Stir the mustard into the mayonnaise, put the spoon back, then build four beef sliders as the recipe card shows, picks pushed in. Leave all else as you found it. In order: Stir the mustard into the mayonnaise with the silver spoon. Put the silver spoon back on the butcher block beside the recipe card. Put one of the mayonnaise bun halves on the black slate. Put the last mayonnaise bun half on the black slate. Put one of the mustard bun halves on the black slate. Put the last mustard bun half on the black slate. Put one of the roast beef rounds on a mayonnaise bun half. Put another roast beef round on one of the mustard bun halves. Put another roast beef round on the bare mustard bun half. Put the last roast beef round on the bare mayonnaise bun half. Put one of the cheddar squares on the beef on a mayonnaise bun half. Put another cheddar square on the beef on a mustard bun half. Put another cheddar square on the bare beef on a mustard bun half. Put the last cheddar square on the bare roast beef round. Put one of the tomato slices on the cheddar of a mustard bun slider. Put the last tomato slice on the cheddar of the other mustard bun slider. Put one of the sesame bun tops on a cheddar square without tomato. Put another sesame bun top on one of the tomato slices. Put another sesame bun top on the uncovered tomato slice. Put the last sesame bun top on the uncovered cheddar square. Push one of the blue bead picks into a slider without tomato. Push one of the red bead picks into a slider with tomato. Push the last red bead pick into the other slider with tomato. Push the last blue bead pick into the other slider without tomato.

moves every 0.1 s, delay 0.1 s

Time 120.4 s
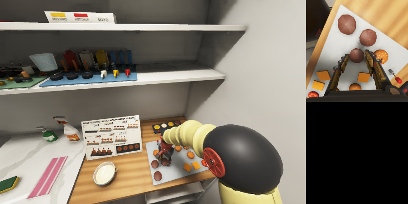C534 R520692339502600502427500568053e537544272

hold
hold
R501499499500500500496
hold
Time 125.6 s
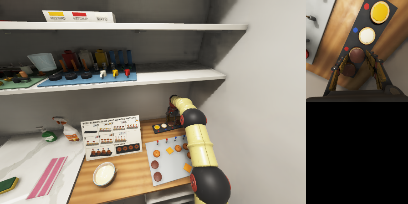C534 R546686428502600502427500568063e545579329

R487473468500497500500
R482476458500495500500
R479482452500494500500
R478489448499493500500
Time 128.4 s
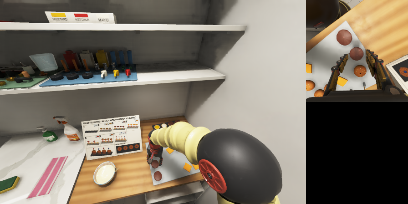C534 R503690336501600503405500531063e532544270

R502509499
hold
hold
hold
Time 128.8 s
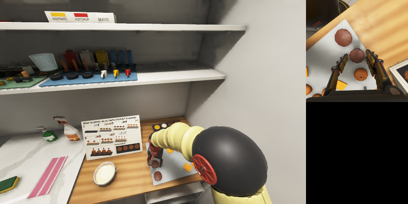C534 R504692335501600503405500531063e532545271

R501499499500499500486
hold
R501499500500500500500
hold
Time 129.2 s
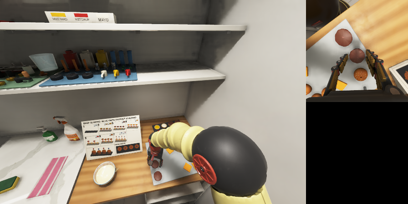C534 R504693335501600503405500531062e532545272

R501499499
hold
hold
hold
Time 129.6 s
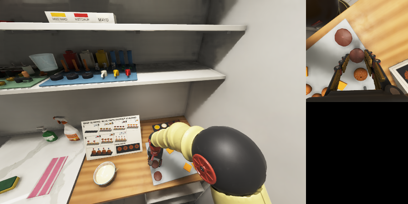C534 R504693335501600503405500531052e532545272

R501499499500500500496
hold
hold
hold
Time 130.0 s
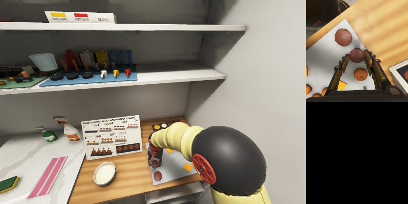C534 R504693335501600503405500531052e532545272

hold
hold
R501490499
R502480502
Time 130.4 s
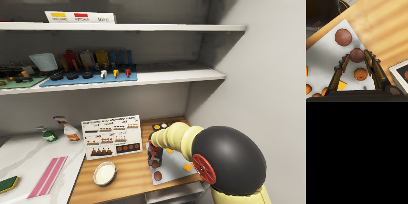C534 R504692335501600503405500531052e532544271

R503470512
R503468524
R504471538
R504478547
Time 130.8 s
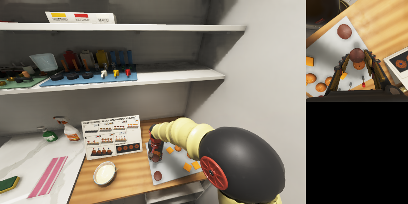C534 R505679346500600503405500531052e533543272

R504484551
R504488552
R505491553
R506494555
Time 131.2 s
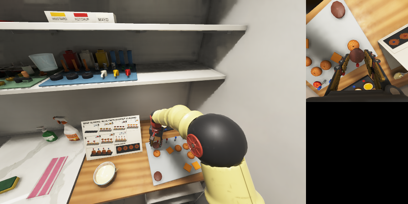C534 R507674368501600502405500531052e532547285

R506498554
R505501553
R505501551
R506502550
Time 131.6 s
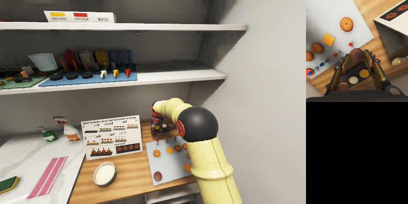C534 R509675391501600501405500531052e530555302

R506503552
R506505553
R505509548
R503514538
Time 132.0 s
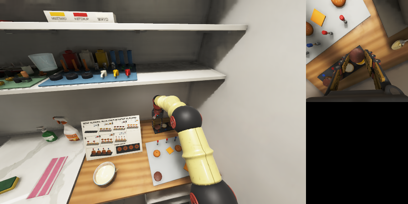C534 R511678413501600501405500531052e530568318

R502516523
R502515511
R502511503
R502507500
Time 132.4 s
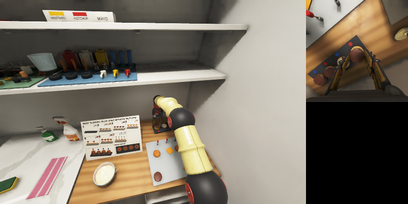C534 R512685420501600502405500531052e530575324

R501504498
hold
hold
hold
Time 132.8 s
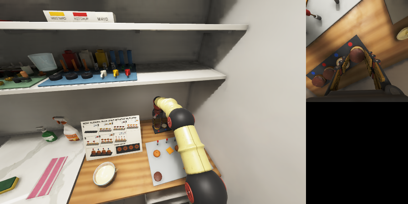C534 R512686420501600503405500531052e529575324

R500501498
R499504498
R500505498
R501504498500500500515
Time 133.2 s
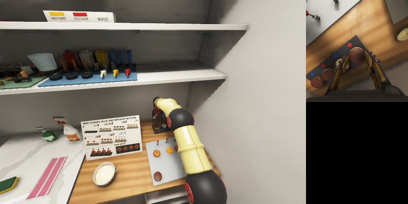C534 R512688420501600503405500531052e529576325

R501501498500500500511
R501500498
hold
hold
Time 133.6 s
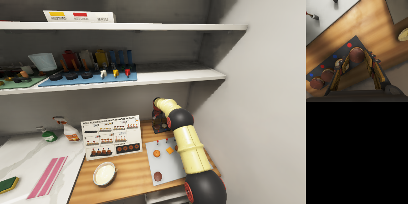C534 R512689419501600502405500531056e529577325

hold
hold
hold
hold
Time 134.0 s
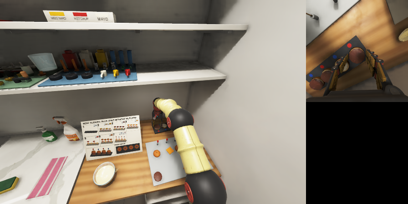C534 R512689419501600502405500531063e529576325

hold
R501491497
R501484492
R500482477
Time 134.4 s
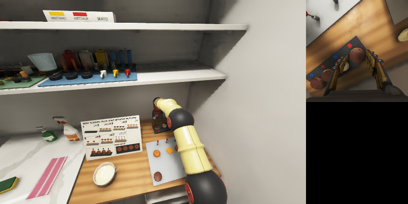C534 R512686418501600503405500531063e529574323

R499486461
R499489450
R499492446
R499496445
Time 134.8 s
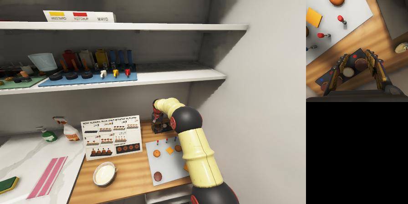C534 R510682399501600504405500531063e530561309

R500497446
R500498447
R500498447
R500498445
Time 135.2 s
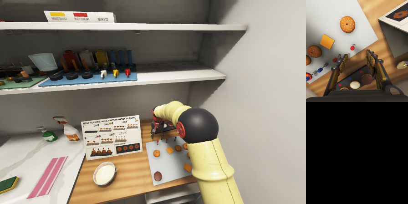C534 R510682377501600503405500531063e531552293

R500498445
R500498444
R500498445
R499497446
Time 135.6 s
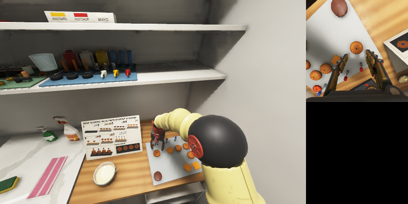C534 R509682354501600504405500531063e533545277

R498497447
R499498447
R500500448
R500502452
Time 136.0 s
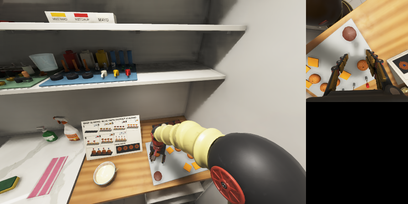C534 R508682332501600504405500531063e537540261

R499504457
R499505468
R500506480
R501506491
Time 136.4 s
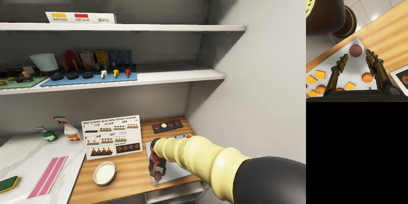C534 R507684318501600503405500531063e539540253

R501506497
R501504499
hold
hold
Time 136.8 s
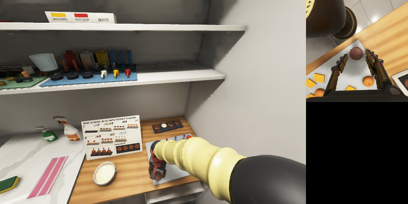C534 R507687317501600503405500531063e539540254

hold
hold
R503506499
R504514498
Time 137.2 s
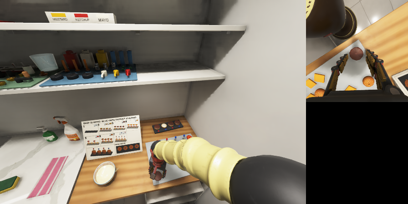C534 R507688317501600503405500531063e538540255

R504514498
R502508499
R501503499
hold
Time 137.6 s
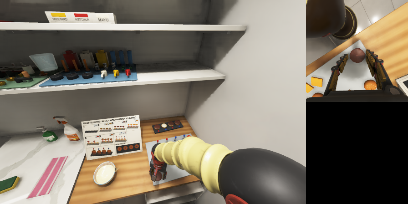C534 R508692317501600502405500531063e537542258

hold
R501499499500500501486
hold
R501499500500500500500
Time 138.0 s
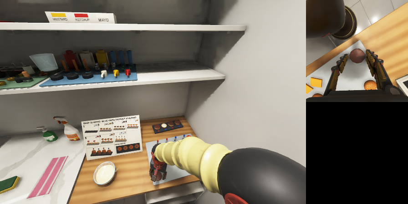C534 R508693317500600502405499531063e537542258

hold
hold
hold
hold
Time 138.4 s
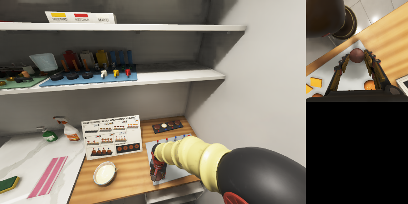C534 R508693317501600502405500531052e537542258

R502499499500500500496
hold
R501499499
hold
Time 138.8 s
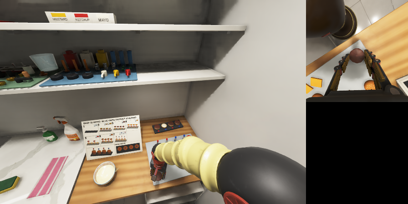C534 R508693317501600502405500531052e537542258

R501497499
R501490500
R502481503
R503473512501501500500
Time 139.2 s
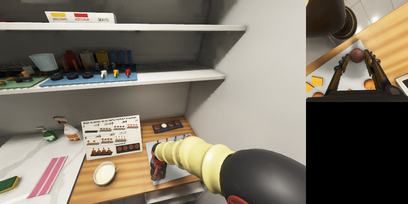C534 R508689318501600502405500531052e538541256

R505470524500502500500
R508473537500503500500
R509479547500504500500
R510485551500505499500
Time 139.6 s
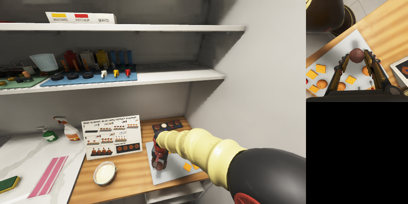C534 R511678333500600502406499535052e538540260

R511489552501505499500
R511492552501505500500
R511494552501505500500
R512496552501505499500
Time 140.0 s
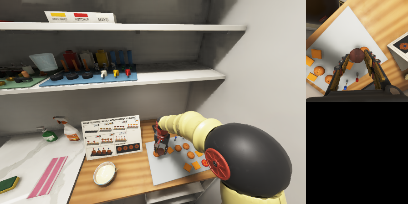C534 R515675355500600501409500542052e536543275

R512497552502505499500
R511498552502505500500
R511499551501505500500
R510499552501505500500
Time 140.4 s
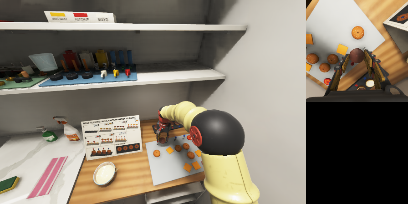C534 R520675377501600501413500549052e536549291

R510500553501505500500
R510500553502505500500
R511501552502505500500
R511501552501505500500
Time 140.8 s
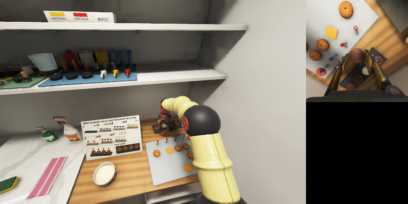C534 R525675400501600501417500555052e537558307

R511503551501505500500
R510505546502505500500
R508508539502504500500
R505509527501503500500
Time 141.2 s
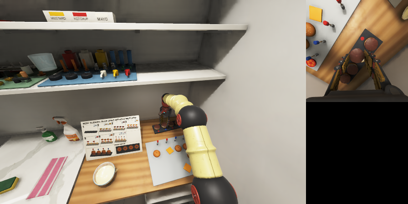C534 R529678419501600501421500561052e538571322

R503510515
R501509506
R501507500
R501503498501500500500
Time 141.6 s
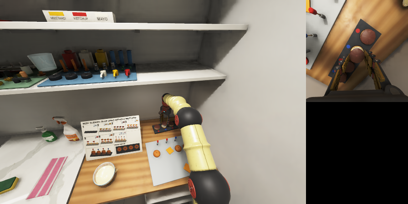C534 R529683424501600502421500562052e538576326

hold
hold
R500506500
R500513500
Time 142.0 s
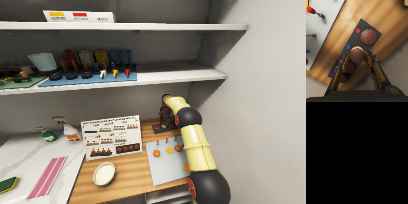C534 R529684424501600502421500562052e538576327

R500513500
R501508499501500500514
R501503498501500500511
hold
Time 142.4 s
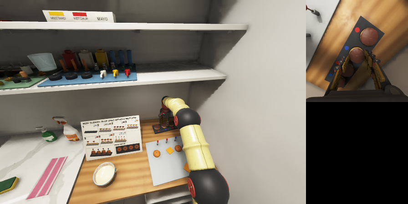C534 R529688424502600503421500562052e537578327

hold
hold
hold
hold
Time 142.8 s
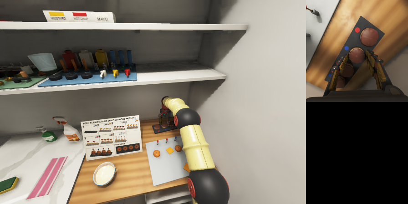C534 R529689424502600503421500562063e537578327

hold
hold
R501490498
R502481496
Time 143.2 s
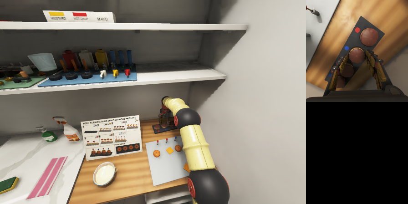C534 R529688424502600503421500562063e537577327

R502474488500501500500
R502473477500502500493
R503476463500503500500
R505481452499505500500
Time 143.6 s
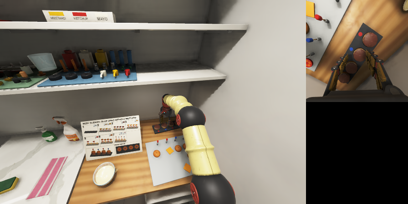C534 R530678415502600503423499564063e538567317

R505487447499507500500
R505491447499507500500
R504495447499507500500
R504497448499507500500
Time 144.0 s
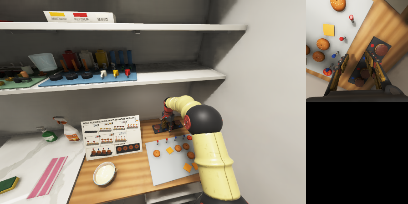C534 R531674393502600503430499571056e539554301

R505498448499507500500
R506499449498507500500
R506501451499506501500
R505505456499505500500
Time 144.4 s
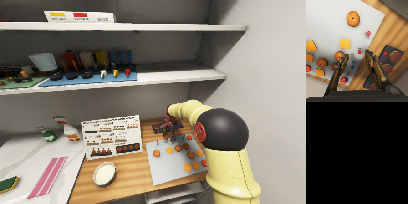C534 R532675372502600503437499578056e541546285

R504512466499504500500
R503520477499503500500
R502521487
R501517494
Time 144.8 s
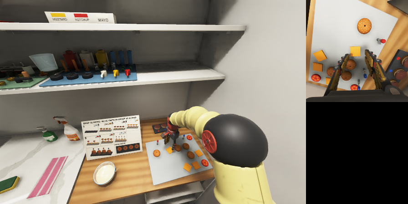C534 R533682362502600502441499581056e541546281

R501511498
R501507499
R501503499
hold
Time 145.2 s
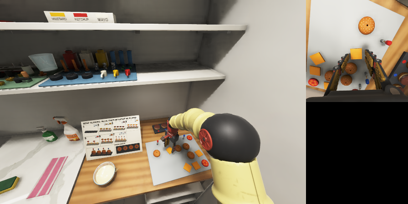C534 R533686361502600502441500581056e541547283

hold
hold
R503504499
R506510499
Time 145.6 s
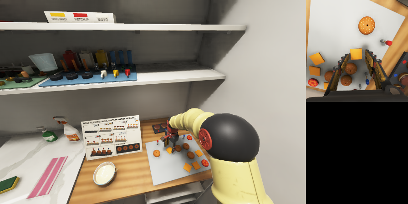C534 R533687361502600502441500581056e541547284

R505513499
R503511499
R501508498
R501505498
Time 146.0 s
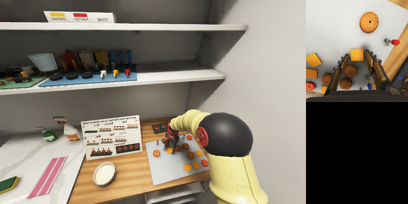C534 R534693361502600502441500581056e541549286

R501502499
hold
R501500499500500500490
R501500499500500500490
